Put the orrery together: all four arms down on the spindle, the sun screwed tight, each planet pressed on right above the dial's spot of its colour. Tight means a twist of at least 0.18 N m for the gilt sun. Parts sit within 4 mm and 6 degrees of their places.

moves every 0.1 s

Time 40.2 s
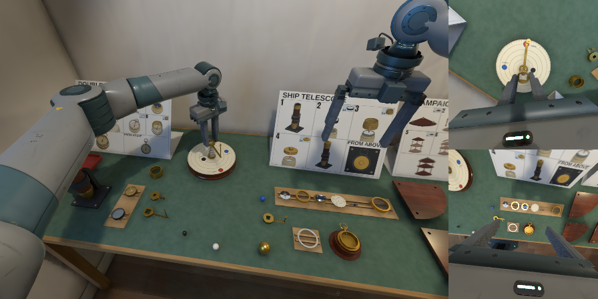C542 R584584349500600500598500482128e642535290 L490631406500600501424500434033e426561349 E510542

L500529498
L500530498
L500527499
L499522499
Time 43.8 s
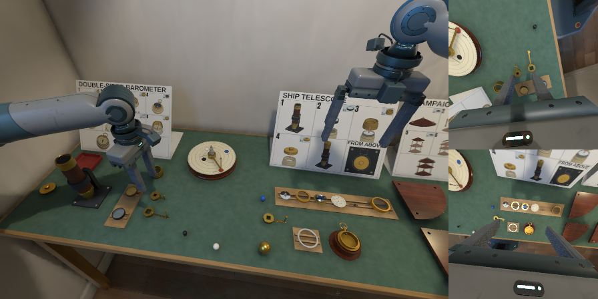C542 R584584349500600500598500482128e642535290 L445625352500600501467501406047e366558318 E510542

L478540473499493500500e481512477
L488538484499496500500
L494531492
L498518497
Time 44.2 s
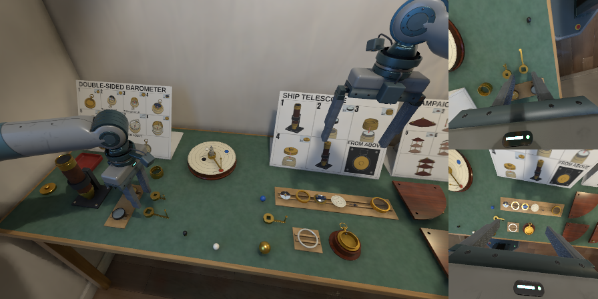C542 R585584349500600500598500482128e642535290 L439637345500600500473500404047e361562312 E510542

hold
L500502498
hold
hold
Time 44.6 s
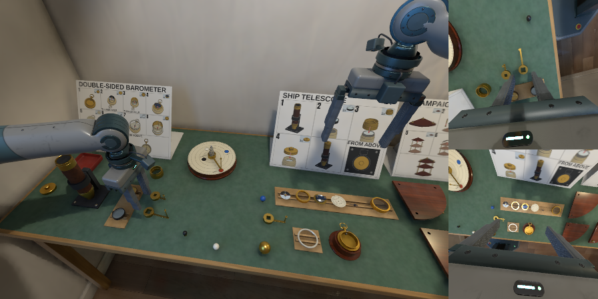C542 R584584349500600500598500482128e642535290 L439639345500600500473500404047e361562311 E510542

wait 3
L501499499
hold
hold
L502508499
L502517498
L503530498
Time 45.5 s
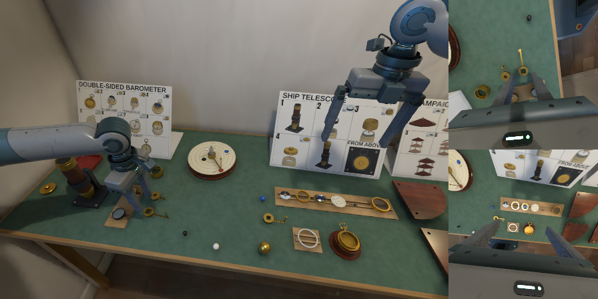C542 R584584349500600500598500482128e642535290 L439642345500600500473500404047e362564312 E510542

L503536498
L502536498
L501529498
L501520499
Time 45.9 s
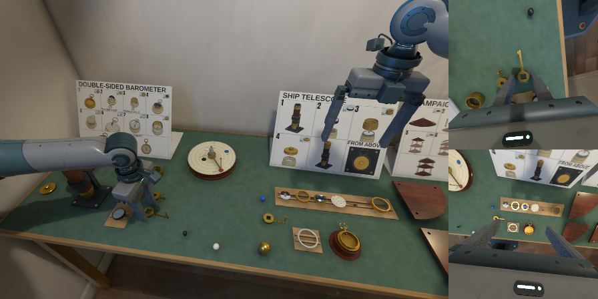C542 R584584349500600500598500482128e642535290 L440653344500600500473499404047e363569312 E510542

L501512499
L501507499
L501505499
hold
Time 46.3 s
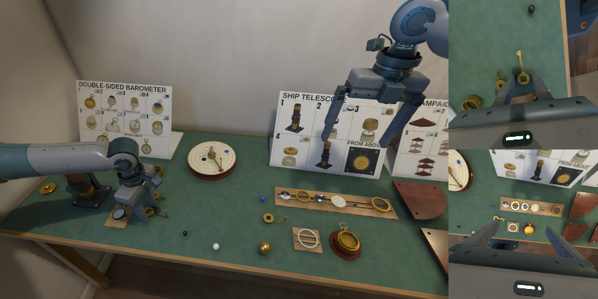C542 R584584349500600500598500482128e642535290 L440656344500600500473500404047e363570313 E510542

hold
hold
L500499499500500500460
L500499499500500500460
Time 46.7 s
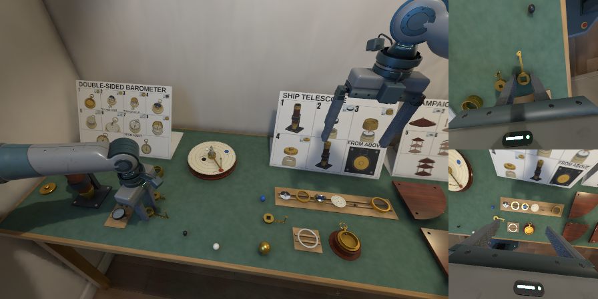C542 R584584349500600500598500482128e642535290 L440657344500600500473500404033e363571313 E510542

L500499499500500500462
hold
L500497500
L500490500
L500479500
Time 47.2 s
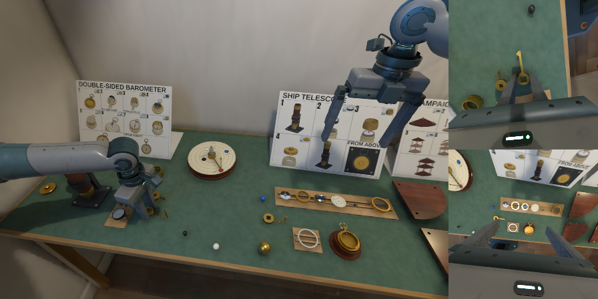C542 R584584349500600500598500482128e642535290 L440655344500600500473500404033e363570312 E510542

L500465499
L500456499
L500458498e498481501
L500467498
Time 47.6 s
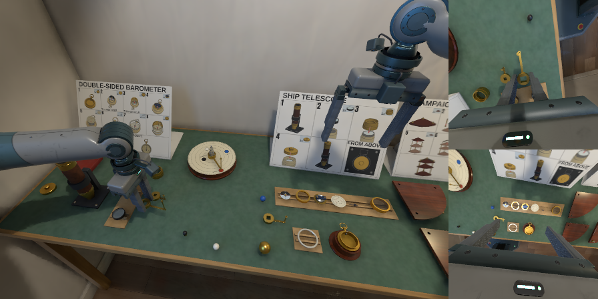C542 R584584349500600500598500482128e642535290 L440643345500600500473500404033e362566312 E510542

L500480498
hold
hold
hold
hold
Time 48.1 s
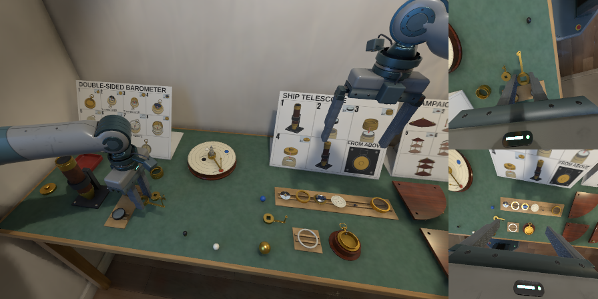C542 R584584349500600500598500482128e642535290 L440640344500600500473500404033e362563312 E510542

L507496507
L516494517
L528490532500499500500
L537487543
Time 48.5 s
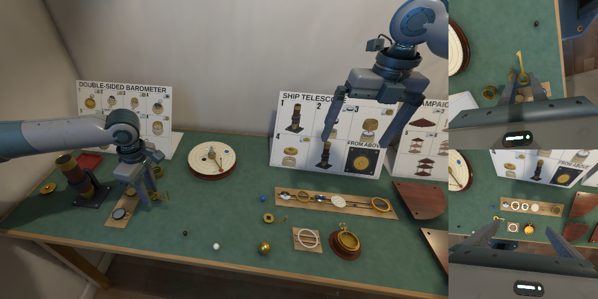C542 R585584349500600500598500482128e643535290 L445638351500600499473499404033e366563317 E510542

L543484551501497500500
L546482555501495500500e550494544
L547483555501492500500
L547483555501489500500
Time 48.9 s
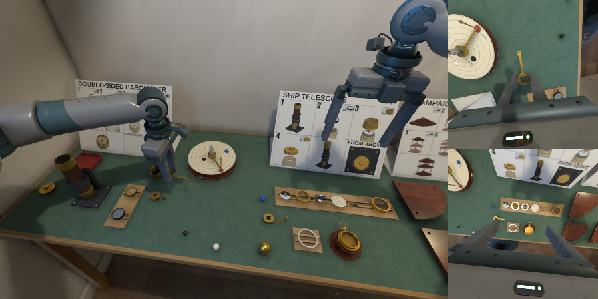C542 R584584349500600500598500482128e642535290 L458633366500600499478499403033e381562330 E510542

L547484555501485500500
L546484556502481500500
L545484556502475500500
L545484555502470500500e564493528
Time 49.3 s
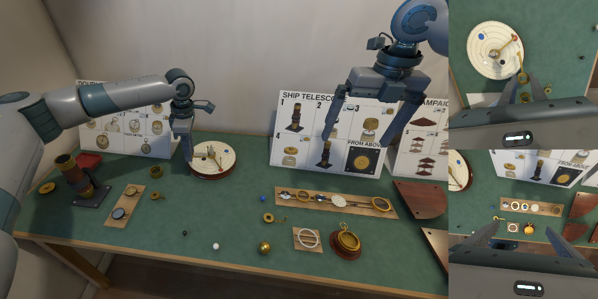C542 R584583349500600500598500482128e642535290 L474628386500600499501499400033e399560341 E510542

L544485553501467500500e566493525
L542488549501466500500e565494521
L536496541501470500500e558498516
L528503532502476500500
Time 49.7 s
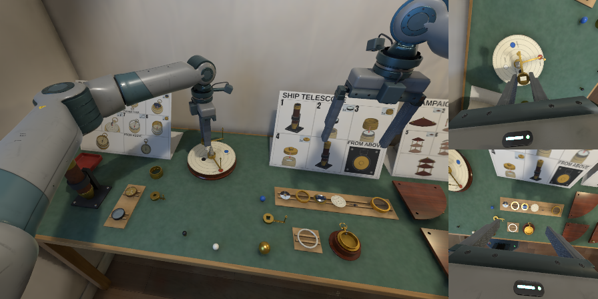C542 R584584349500600500598500482128e642535289 L488625401500600499535499406033e419558348 E510542

L517508520502485500500
L508511510
L502511503
L500510501
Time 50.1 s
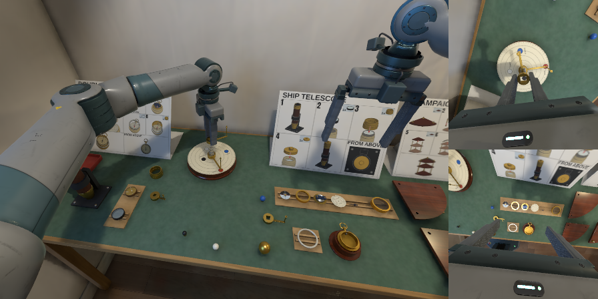C542 R584584349500600500598500482128e642535289 L491628405500600500544500410033e426560349 E510542

L499506500
hold
hold
hold
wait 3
